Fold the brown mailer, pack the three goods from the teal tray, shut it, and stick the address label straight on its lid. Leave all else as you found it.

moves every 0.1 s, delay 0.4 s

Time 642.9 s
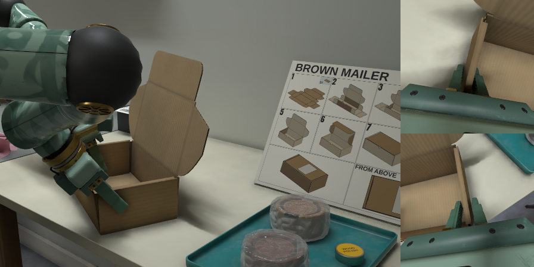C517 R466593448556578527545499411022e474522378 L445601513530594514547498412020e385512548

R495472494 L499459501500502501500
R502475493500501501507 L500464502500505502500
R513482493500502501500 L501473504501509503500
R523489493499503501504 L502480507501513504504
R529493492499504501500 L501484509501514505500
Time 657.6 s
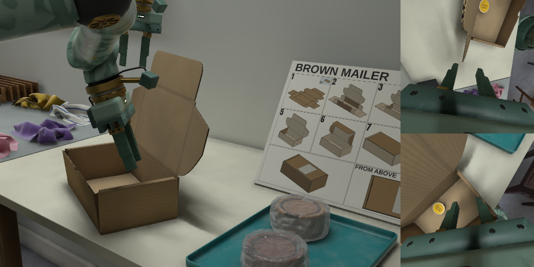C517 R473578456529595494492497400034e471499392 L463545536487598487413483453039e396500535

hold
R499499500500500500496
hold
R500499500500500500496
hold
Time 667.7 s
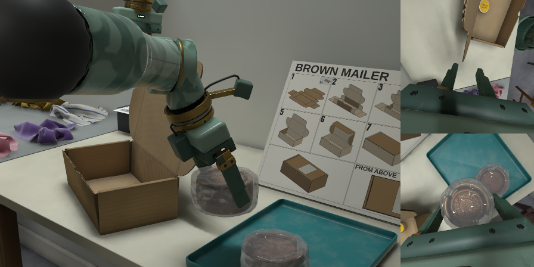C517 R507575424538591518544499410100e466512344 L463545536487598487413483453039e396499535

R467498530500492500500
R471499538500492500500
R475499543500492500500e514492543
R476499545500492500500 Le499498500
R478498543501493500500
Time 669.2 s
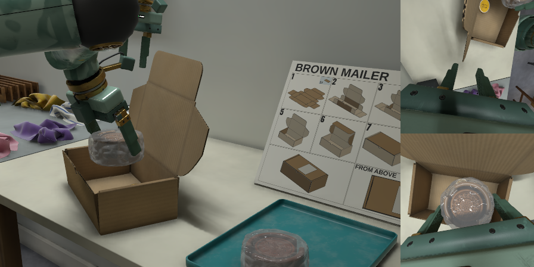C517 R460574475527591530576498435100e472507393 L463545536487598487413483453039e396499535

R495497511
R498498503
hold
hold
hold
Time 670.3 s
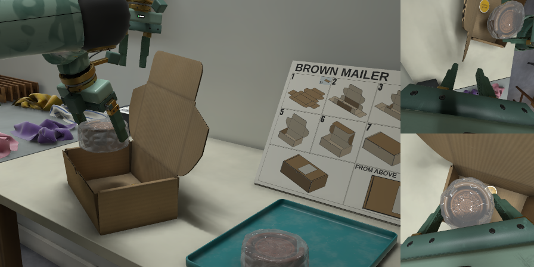C517 R451575494523591534583499445100e467510410 L463545536487598487413483453039e396499535

R499517500500499500500
R500518500
R500519500501499500500
R500519500
R500518500500499500500
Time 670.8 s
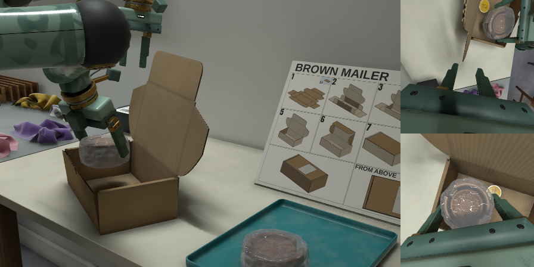C517 R451584495523591534584499446100e467516412 L463545536487598487413483453039e396499535

R500515501
R500512500
R500508499
hold
hold
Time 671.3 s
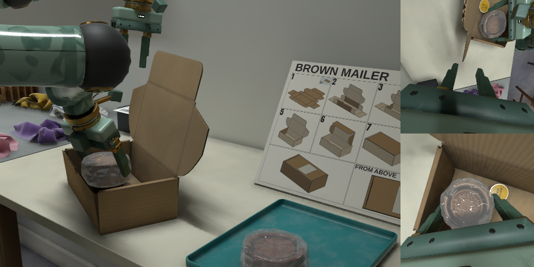C517 R451595496522591535585499447100e467524412 L463545536487598487413483453039e396499535

R499500500
hold
R499500500500500500514
hold
R500500499
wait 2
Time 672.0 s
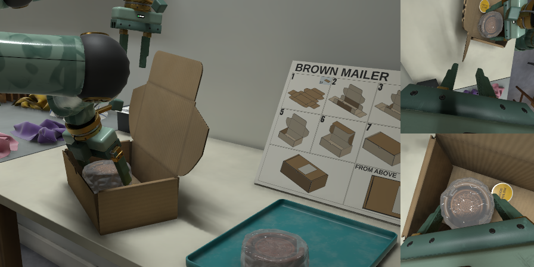C517 R451599496522591535585499448100e466527413 L463545536487598487413483453039e396499535

hold
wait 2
R499488499
R499476498
R500464496
R501457494500501500500
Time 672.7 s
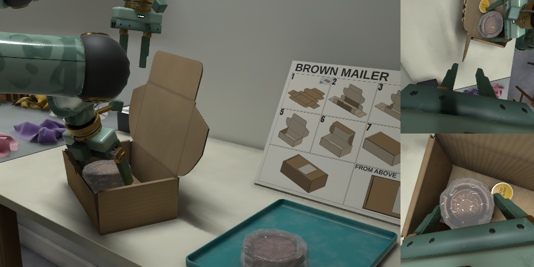C517 R451599496522591535585499448110e466527412 L463545536487598487413483453039e396499535

R505462485499504501500
R510474473498508501500e507474480
R515484463498511502500
R518491456497514502500
R521496454496515502500
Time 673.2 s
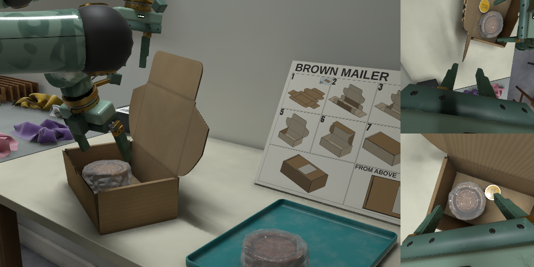C517 R452582493523591535584499446110e468517410 L463545536487598487413483453039e396499535

R522499454496515503500
R524500454497515503500
R526501454498514503500
R527502454498513503500
R526502454497513503500
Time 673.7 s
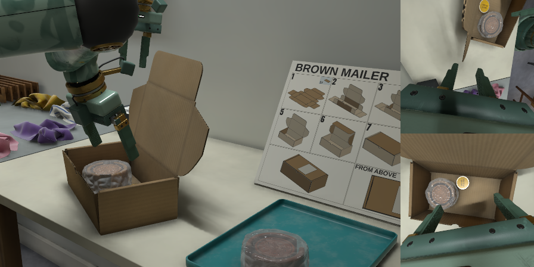C517 R462576469526594524568499426110e473506390 L463545536487598487413483453039e396499535

R526502455497513503500
R526502454498513503500
R529501454498512503500
R531501457498512503500
R535503466498511502500
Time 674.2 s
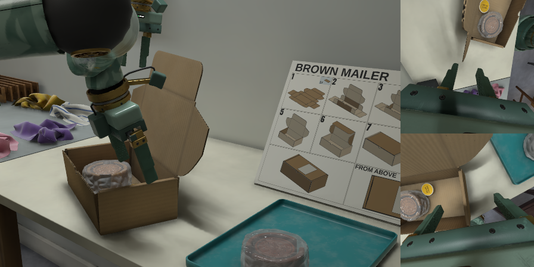C517 R475577447526595515550500413110e473506371 L463545536487598487413483453039e396499535

R540504474498509502500
R543505479499508502500
R545506481499508502500
R546507481499508502500
R545508482500507501500
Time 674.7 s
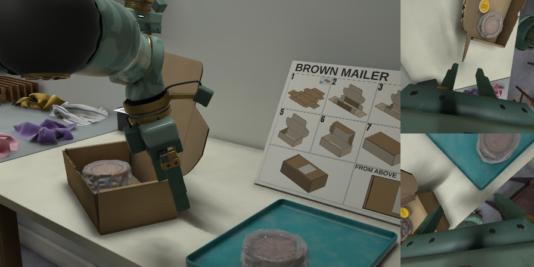C517 R493578425523597507530500404110e469508352 L463545535487598487413483453039e396499535

R540511486500506501500e504506512
R534514490499505501500
R527512494499504500500
R519509496500503500500
R510504498
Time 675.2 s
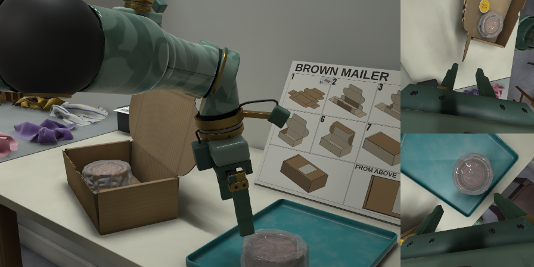C517 R518582414519598503515500401110e470512352 L463545536487598487413483453039e396499535

hold
hold
R500499501500500499500
R500499500
R499500500
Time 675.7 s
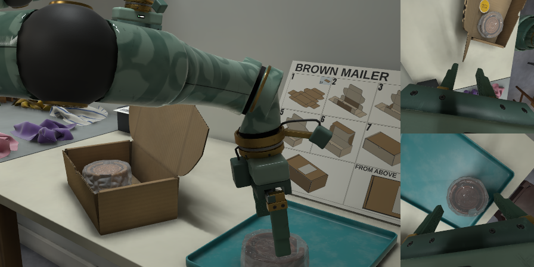C517 R529587411517599501510500401110e472516358 L463545536487598487413483453039e396499535

R500502500
R501505500
R502508500
R502511500
R501512500
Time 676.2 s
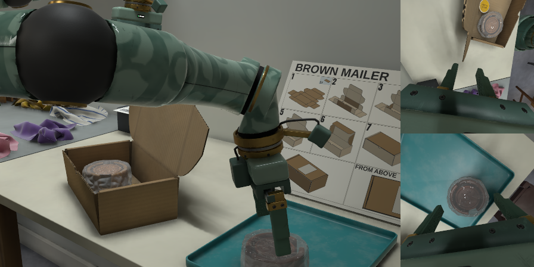C517 R529587412518598501510499401110e472516358 L463545536487598487413483453039e396499535

R500512500
R500511500
R501510501
R500508501
R499505500
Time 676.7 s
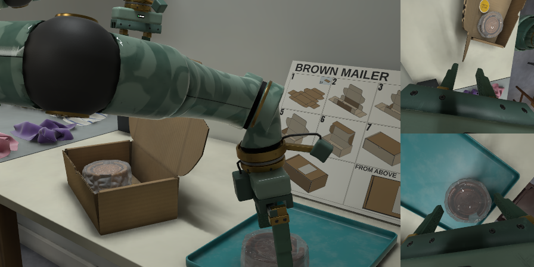C517 R530593412518598501510499401110e472518360 L463545536487598487413483453039e396499535

R499503499
hold
hold
R500499500
R500499500500500500494
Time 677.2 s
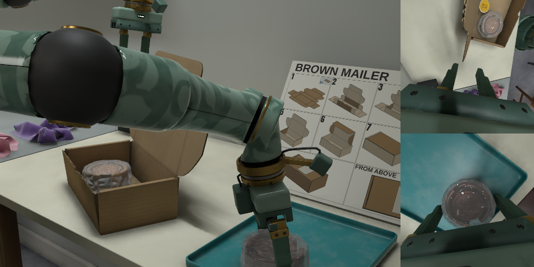C517 R530598412518598501510499401110e472521361 L463545536487598487413483453039e396499535

hold
R499499500500500500494
hold
R499499499500500500494
hold
R500499500
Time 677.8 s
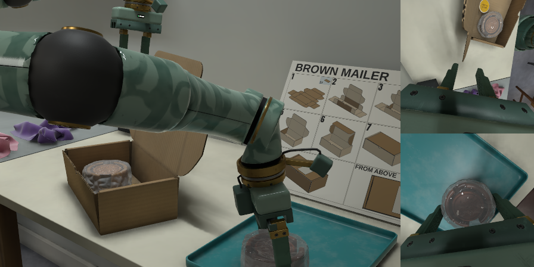C517 R530598412518598501510499401101e472521362 L463545536487598487413483453039e396499535

hold
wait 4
R498489500
R494478501
R484471504500501500500
R473469506e497479486
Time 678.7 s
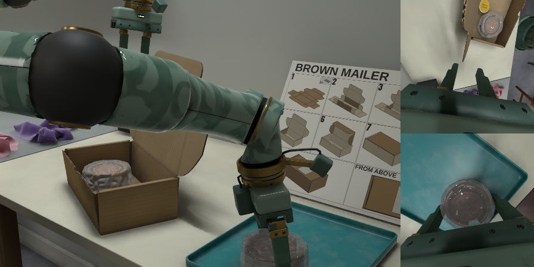C517 R531598412518598501510499401101e472521362 L463545536487598487413483453039e396499535

R466471507500502500500
R462474508
R459476510500502501500
R457480513500503501500
R458484517500503501500
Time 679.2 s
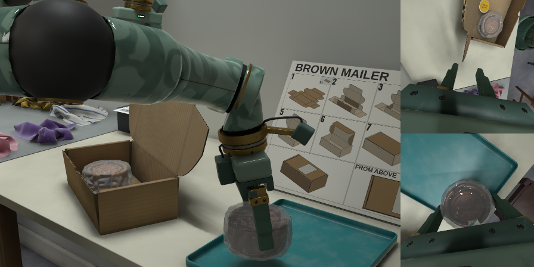C517 R522586414518598501509499400101e471515357 L463545536487598487413483453039e396499535

R459486520500502501500
R461490525500502501500
R462493530500503500500
R462496532500504500500
R463498533500503501500e504486536
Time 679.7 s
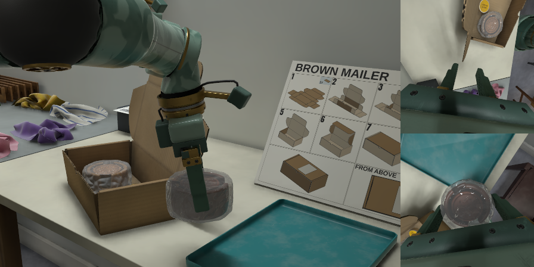C517 R500575421518598500504500400101e469506352 L463545536487598487413483453039e396499535

R468499536500503501500
R472499539500503500500
R476500543501503500500
R478501545501502500500
R480500541500502500500
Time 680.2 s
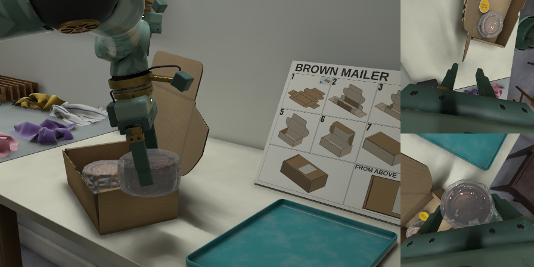C517 R479573440518598498497499400101e472498371 L463545536487598487413483453039e396499535

R482499536501502500500
R486500527501502500500
R491500518
R496499508
hold
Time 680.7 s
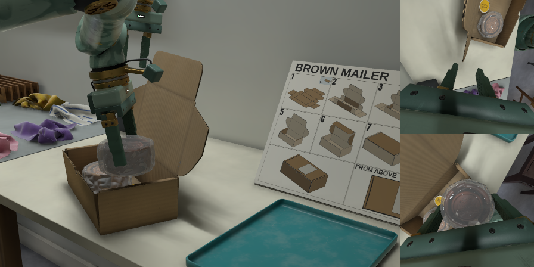C517 R468573461518598497492498400101e470496392 L463545536487598487413483453039e396499535

hold
hold
hold
R500503499
R500508499
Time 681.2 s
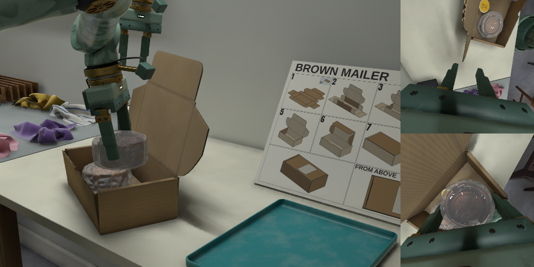C517 R465574468517598498491499400101e468496401 L463545536487598487413483453039e396499535

R500513499
R500517499
R500518498
R499517498
R499517498
R499519499
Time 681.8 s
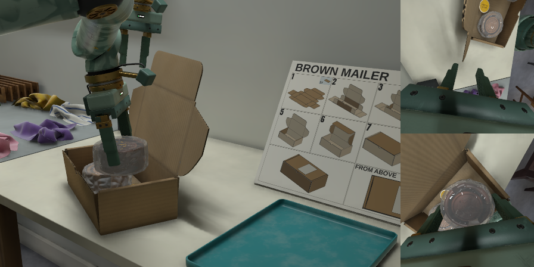C517 R465577468517598498491499400101e468498402 L463545536487598487413483453039e396499535

R499518499
R500518499
R499516499
R498516499
R499512499
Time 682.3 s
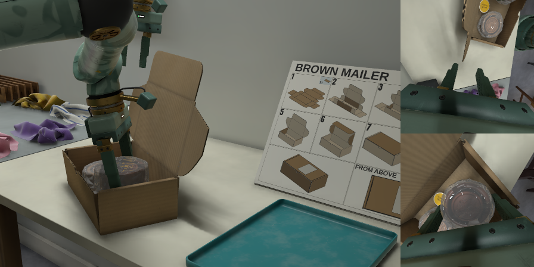C517 R465589467517598497491499400101e470507403 L463545536487598487413483453039e396499535

R499508499
R499504500
hold
hold
R500500500500500500514
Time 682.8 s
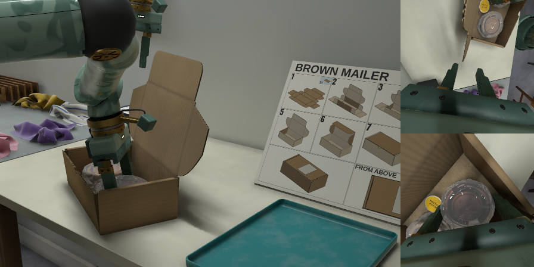C517 R465598467518598498491499400101e470512404 L463545536487598487413483453039e396499535

hold
hold
R500500500
hold
hold
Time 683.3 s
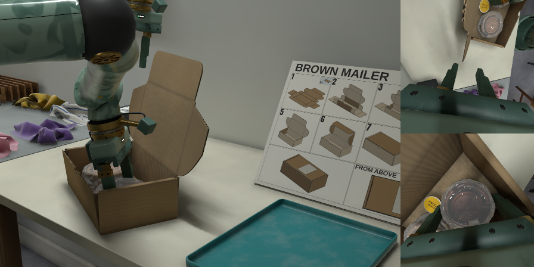C517 R465599467518598498491499400110e470512404 L463545536487598487413483453039e396499535

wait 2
R499488499
R498475499
R498462500
R498456500500498500494
R501461497499493500500
R504471493499487501494
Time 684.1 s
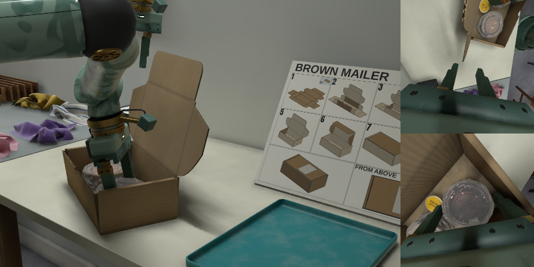C517 R465593467518598498491500400110e470509403 L463545536487598487413483453039e396499535

R506479490499484501500
R506483489499483501494
R506484489499482500500
R506485489499481500494
R507483489499481501500
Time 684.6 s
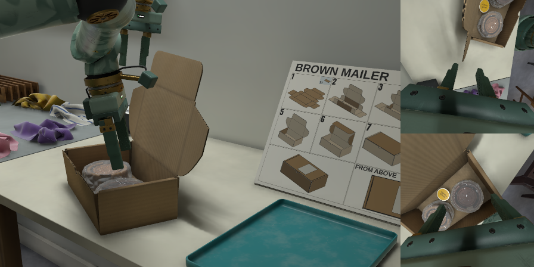C517 R466575464517599500508499400098e470498396 L463545536487598487413483453039e396499535

R507483488498482501494
R507484488498482501500
R507484488499482501494
R509485489499482500500
R511486490498482500494
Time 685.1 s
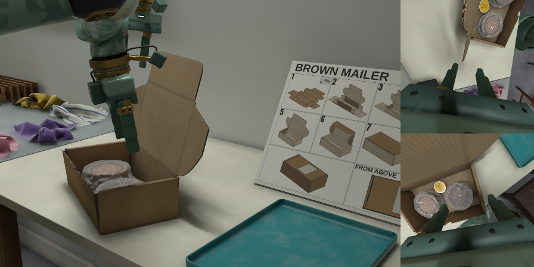C517 R470566458515599504543497410080e472497385 L463545536487598487413483453039e396499535

R513487491497482501500
R514487491497482501494
R514488490497482501500
R514488490497482501494
R514487490497482501500
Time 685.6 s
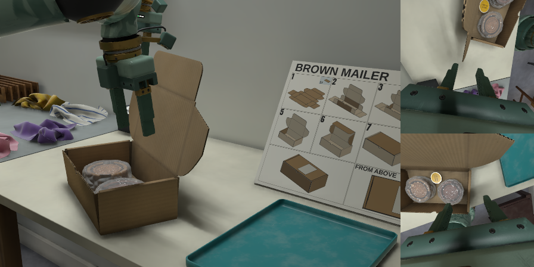C517 R474559453512599506569496428068e472498377 L463545536487598487413483453039e396499535

R514486491498482500494
R514486491498482500500
R514486491497482501495
R514488493497482501500
R515489496498482502500
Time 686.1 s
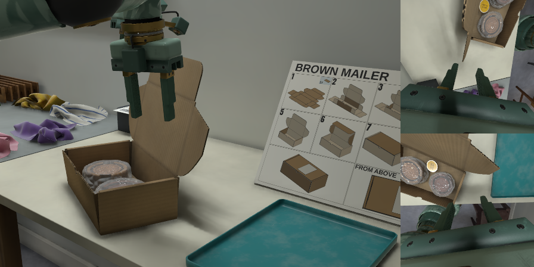C517 R483551447508600505591495460050e472499372 L463545536487598487413483453039e396499535

R514493501499482504500
R513497506499482505500
R513498508499483505500
R513498510500483505496
R512498509500483505500
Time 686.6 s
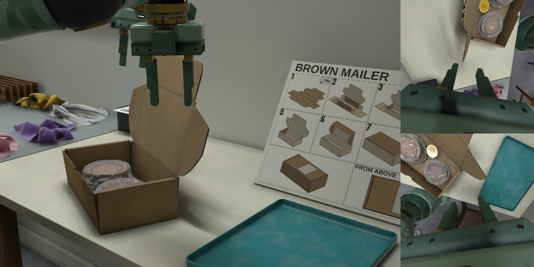C517 R490546444503600503600497491045e472499372 L463545536487598487413483453039e396499535

R512498508500483505500
R512498507500484505500
R510498506500486504500
R508498505500489503500
R506498504500492502500
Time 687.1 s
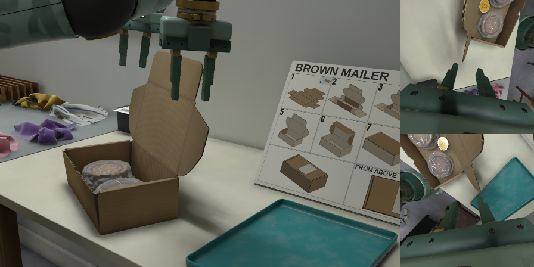C517 R499544449490600501596509527041e473503385 L463545536487598487413483453039e396499535

hold
hold
hold
hold
R500505501499500501497 L500505499499500501503
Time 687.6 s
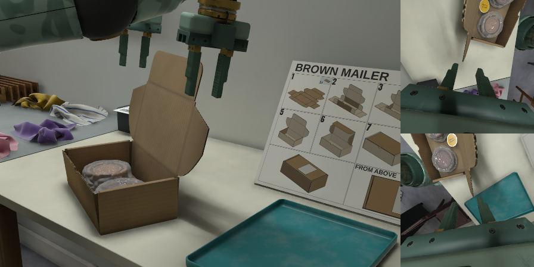C517 R503544452484599499588515544041e472504394 L463545536487598487413483453039e396499535

R500511502499500502500 L502511498498501502497
R500517503499500503497 L503517497498501503500
R501520503498500504500 L503521496498501504497e511518492
R500522502498500503497 L502522496499501503500
R499523502499500502500 L500523497499501503497
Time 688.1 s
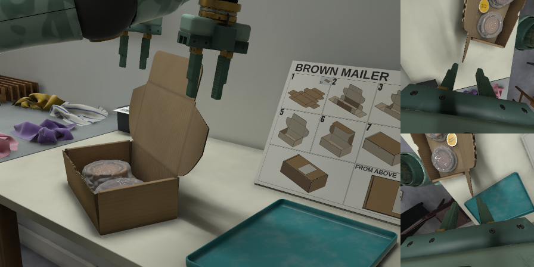C517 R503545452483599498588516544038e472504395 L463547535486598486414481453039e396499535

R497521500499500501497 L498520496
R495519499 L497518496500500501497
R496514499500500500497 L497513498
R497510499 L498510498500500500497
R498505499500500500497
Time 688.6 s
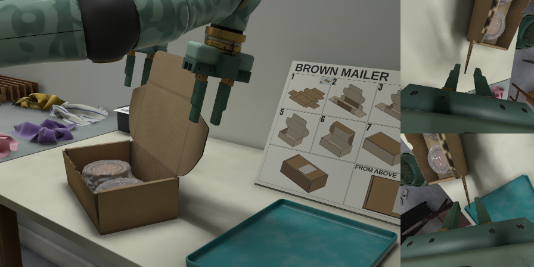C517 R503557454477597495587522544029e472511399 L464559533480597484414475456030e401508532

hold
L499499500
hold
R499499500500500500497 L500500500500500500497
hold
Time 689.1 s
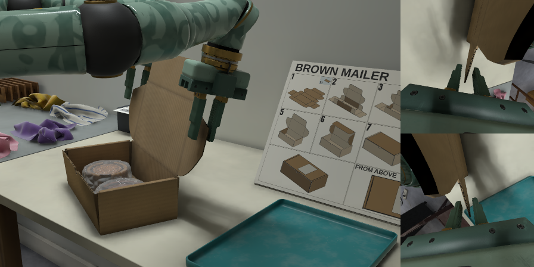C517 R502564453477597495587523544023e472515397 L464565532479596484414474456024e401511533

R499500499500500500497 L499499499500500500497
hold
R500499500500500500497 L499499500500500499497
R500499500
R499499500500500500497 L500499500500500500497
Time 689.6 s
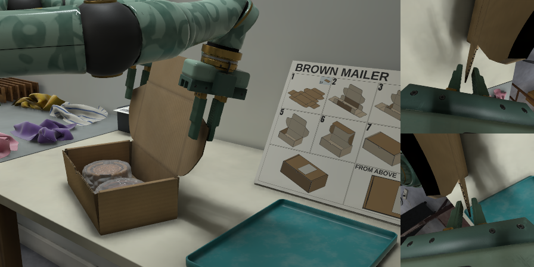C517 R501564453477597495587523544017e472515397 L464565533479596484414474456018e401511533

hold
R500499499500500500497 L499500499500500500497
hold
R499499500500500500497 L499499500500500500497
hold
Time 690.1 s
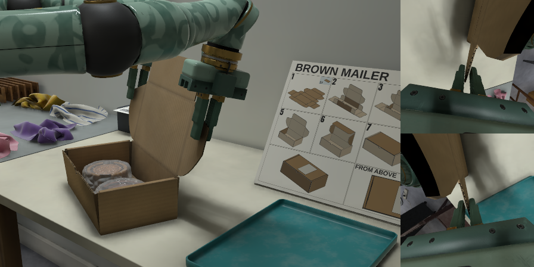C517 R501564453477597495587523544011e472515397 L464565533480597484414475456012e400511534

R499500500 L500499500500500500497
hold
hold
R499500500500500500507 L500499500500500500507
hold
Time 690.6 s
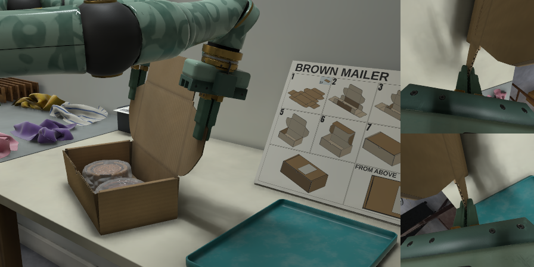C517 R502563453477597495587523544003e472515398 L463565532480597484414474456003e400511533

hold
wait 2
R497500499500503499500 L498498499501496500500
R495500499499507499500 L496497498502492500500
R493499498498511499500 L494497496502489501500
R491499498497514498500 L494497495503486501500
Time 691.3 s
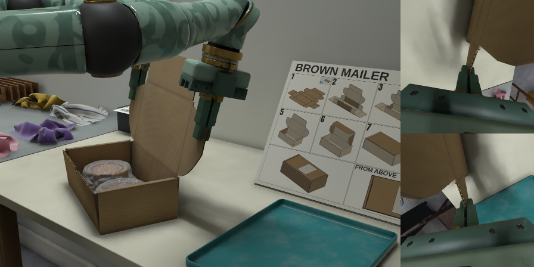C517 R502563453477597495587523544003e472515398 L463565532479596484414474456003e401511533

R491499498497515498500 L494497494503485501500
R491498498497516498500 L494497493503485501500
R492498499497516498500 L495497493503484501500
R492498500497516499500 L495497492503484501500
R491498500497516499500 L495497492503485501500
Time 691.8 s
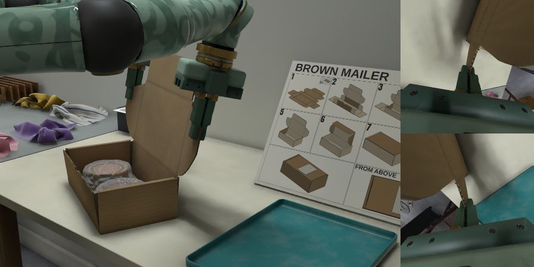C517 R499563452479598495593522529003e473514393 L461564532481597485423476441003e397509537

R491498501497516498500 L495497491503485501500
R491498501497516498500 L496497491503485501500
R491498501497516498500 L496497491503485501500
R491498502497516498500 L497497491503485501500
R492498503497516498500 L497497490503485501500
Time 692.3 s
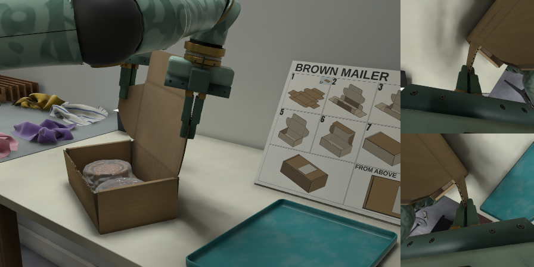C517 R495562452481598496598519499003e474511389 L458563529484598486444479419003e393506540

R492498503497515498500 L498497490503485501500
R491498503498515498500 L498498490502485501500
R491499504498516498500 L499498490503485501500
R491499504498516498500 L499498490503485501500
R492499504497515498500 L499498490503485501500
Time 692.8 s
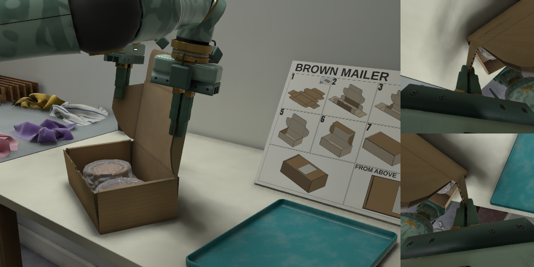C517 R491561452484599496593513465003e473506387 L456562525486598488474485405003e391501541

R492498504497515499500 L499498491503485501500
R493498504498515499500 L499498491502485501500
R493499504498516498500 L500498491503485500500
R493499504498516498500 L500499491503485500500
R493499504498515497500 L500499491503485500500
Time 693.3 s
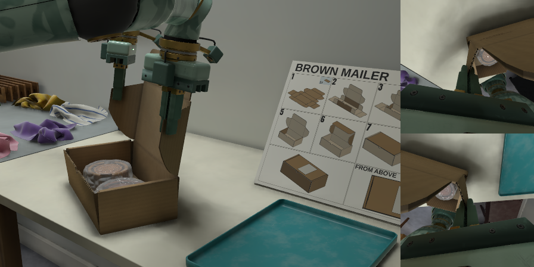C517 R487561454487599495580508441003e473503387 L455562522488599490502490400003e391498540

R493500505499515496500 L499500490504485498500
R492500504501515494500 L497501490504485496500
R491501503502514493500 L497501490504486495500
R491501503502513493500 L497501491504488494500
R492502502502510494500 L497502492504490495500
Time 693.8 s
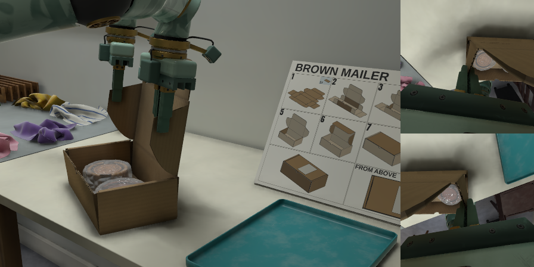C517 R484561457490599495557501418003e471498389 L455562517491599493534496406003e391493538

R494502502502507496500 L497502494502493496500
R497500501 L499500497501497498500
hold
R499499500501500500500
hold
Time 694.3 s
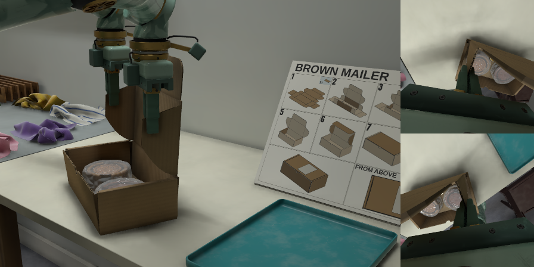C517 R480562458501600498537498407003e471495387 L453563513501600499554499416003e389489538

hold
R497501499501500497500 L497501499502500497500
R495503499503500494500 L495502498503500494500
R493505497504499491500 L493504497504500491500
R492506496505499490500 L492505496505500490500
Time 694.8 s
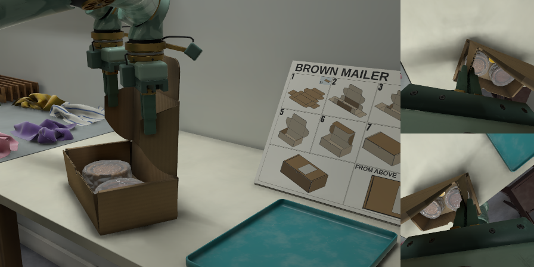C517 R479562458502600500534499406003e471495387 L453563512502600500556499417003e388488538

R491508496506500489500 L491506496506500489500
R491509497506500489500 L491507497506500489500
R491509496506500489500 L491508496506500490500
R492509496506499489500 L491508496506500490500
R493509497505499489500 L492508497506500489500
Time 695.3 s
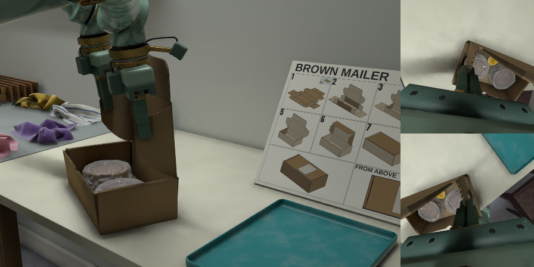C517 R477564457515599506534500406003e470493383 L450565511516599507556497417003e384486540

R494510497505500489500 L493509497506500489500
R494511498506499489500 L493510498506501490500
R495512497505498489500 L494510498506502490500e504513505
R496512496505498488500 L495511498506502490500e506522507
R496511496505498488500 L496511498507502489500e508525507
